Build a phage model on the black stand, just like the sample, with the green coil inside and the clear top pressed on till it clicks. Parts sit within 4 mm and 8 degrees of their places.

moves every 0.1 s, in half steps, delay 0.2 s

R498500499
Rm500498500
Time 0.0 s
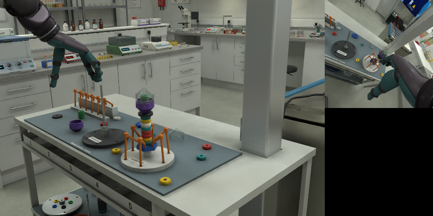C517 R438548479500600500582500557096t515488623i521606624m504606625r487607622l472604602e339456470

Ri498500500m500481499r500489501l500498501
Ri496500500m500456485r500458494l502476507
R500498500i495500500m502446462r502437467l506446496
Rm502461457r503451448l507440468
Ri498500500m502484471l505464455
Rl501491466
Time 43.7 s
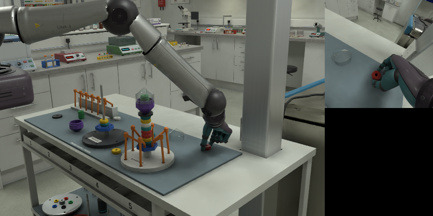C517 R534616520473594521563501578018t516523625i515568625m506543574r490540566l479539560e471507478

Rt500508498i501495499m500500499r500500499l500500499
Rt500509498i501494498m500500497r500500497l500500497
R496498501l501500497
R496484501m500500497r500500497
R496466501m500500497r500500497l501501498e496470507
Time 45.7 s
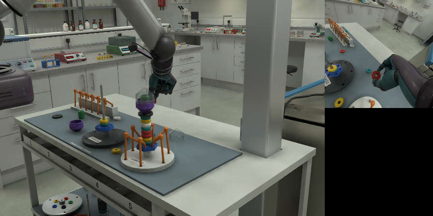C517 R485577534468594511533500594015t516525625i515567626m507544567r490542559l479541554e449457482

R365436538500472500500
R363436538500470502500
R369442535500472502500
R388466529500476502500
R412494521500482500500
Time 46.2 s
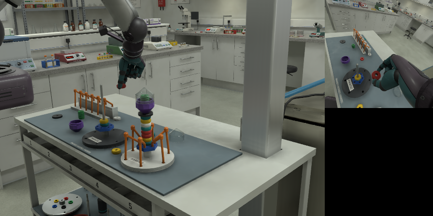C517 R459564542467594505515500599015t516525625i515567626m507544566r490542559l478541553e435444483

R447508510t501506499i501494499
Rt501505499i501495499m500500501l500500501
Rt500505499r500500501
Ri501494498
hold
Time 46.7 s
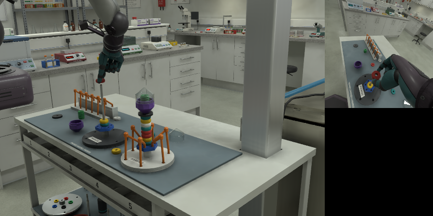C517 R443561547466594501503500600015t516525625i515567626m507544567r490542559l478541554e429440485

R500500498
hold
hold
R500500500
hold
hold
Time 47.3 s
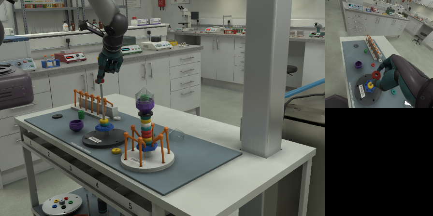C517 R443561547466594501503500600015t516525625i515566625m507544567r490542560l478541554e429440485

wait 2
R501508498498500500500
R503518497497500503500
R503532497
R501546498
R497566497e550540519
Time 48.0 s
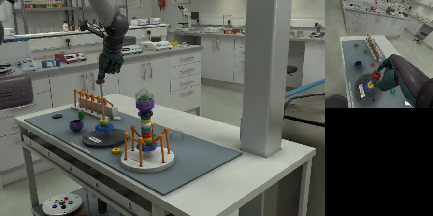C517 R443563547466594500503501600015t516525625i515566625m507544567r490542560l478541554e430441485

R496586499
R498600499
R498606499
R500606498
R500600498
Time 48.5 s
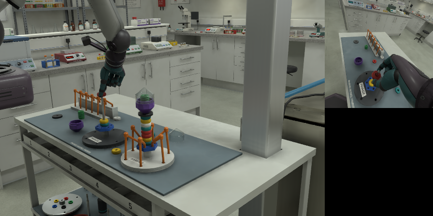C517 R443576547465594499503502600015t515525625i515567625m507544567r490542560l478541554e440449489

R499582496t502506499
R499558496t502507499i501494499
R498532499r500500499
Rt500505499i500495499
Rr499500500
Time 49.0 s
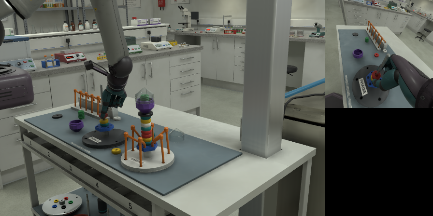C517 R443594547464593499503502600015t516525625i515567625m507544567r490542560l478541554e454465489

Rr500500501l501500500
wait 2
R500500498t500503500i500497500
R500498498t500501500i500501500l499500500
Rt500498500i500502500
R500496498t500496500i500504500
R500492498t500492500i500508500m500500502r500499501l501500501
R502486500t499494500r500500502l501500502
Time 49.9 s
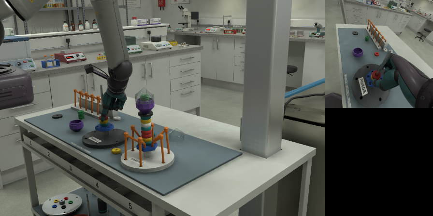C517 R443596547465594500503502600017t516524625i515568625m507544567r490542560l478540555e455466489

R511464502i500504500m500499505r500500502
R521448509500496500500r500500502l500500502
R529462545500482500500m500500504r500500502e465480553
R530494583500466500500l500500502e478522591
R519528617500454500500t500501500r500500502e489562618
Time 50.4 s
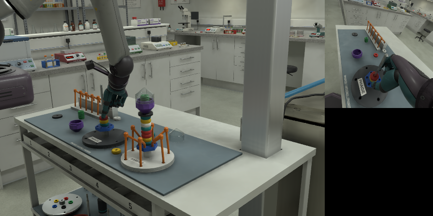C517 R445592547465594499503502600027t515517625i515576626m507543572r490541563l478540557e452463490

R504546629500446500500l500499501e493586625
R479554628501444498500r500499501e487594620
R457556623501444498500r500499501e480598616
R437558616502446500500l501499501e470596608
R426558604502450500500e464594599
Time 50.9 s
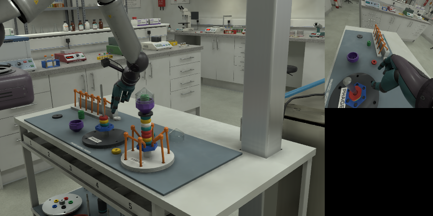C517 R448595567466594490474501597027t515518625i515576626m507544574r490541565l478540559e449473510

R432560580502460500500e467586580
R450560551502474500500e476576557
R471546525502486500500e489554531
hold
hold
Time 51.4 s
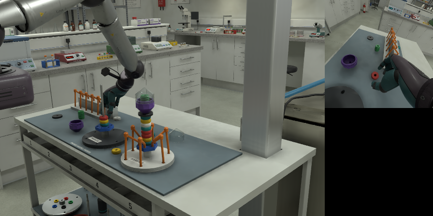C517 R436607587471594480445501584027t515518625i515576626m507544574r490540566l479539560e443490528

hold
hold
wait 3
R501496496
hold
hold
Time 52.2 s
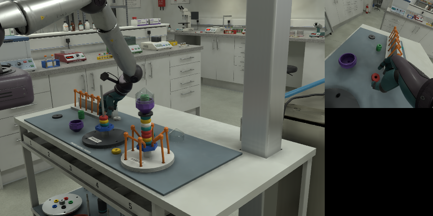C517 R435611588472594480443500582027t515518625i515576626m507544574r490540566l479539560e442494530

hold
hold
R500514498t499502500i500498500
R500528498
R499536496
R500532498
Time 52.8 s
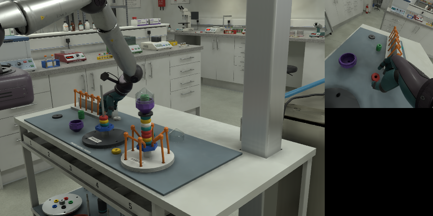C517 R435612588472594480443500582026t515519625i515575626m507544574r490540566l479539560e443494530

R500522498
R500510498
hold
Rt500500499
hold
hold
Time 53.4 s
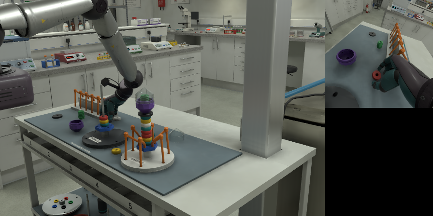C517 R435616588472594480443501582024t515520625i515574626m507544574r490540566l479539560e443498531

Rt500505500i500495500
R499500494
Ri500494500
Rt500504500i501493500
Rt500504500i501493499
Rt500504500i501492499
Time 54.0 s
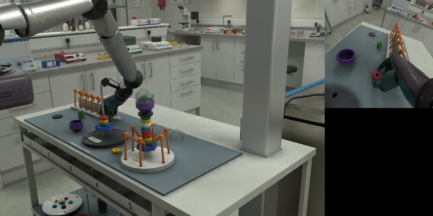C517 R435616588472594480443500582019t515524624i515572626m507544574r490540566l479539560e443499530

Rt500501500i500495499
Rt500504499i500492499m500500498r500500498l500501498
R501500496m500500497r500500497l500500497
R501496496t500506498i501492498m500500497
R501482496t500507499i501492498m500500497r500500497l500500497
